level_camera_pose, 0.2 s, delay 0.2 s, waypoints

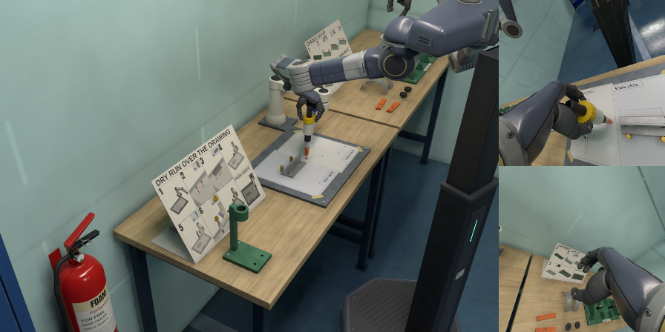R 604 657 2115, -20 94 27, -56 -34 75, 41, tips 15 19 124, 23 74 125, 6 75 125, -10 40 66, -22 39 59. L 230 959 1766, 1 100 0, -99 1 11, 41, tips 16 -19 124, 24 -75 125, 6 -75 125, -10 -41 58, -21 -40 52. Base. Camera 1161, 0 56 83, 100 0 0
R651664779480594527444466575041t500500500i500500500m500500500r500500500l500500500 L557740691501600500401501511041t500500500i500500500m500500500r500500500l500500500 B500500500

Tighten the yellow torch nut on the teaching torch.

R651664779479594527444466575041t500499500i500501500m500501500r500501500l501500500 L558740692500600500422500562027t500484497i499509499m500508498r500499499l500499500
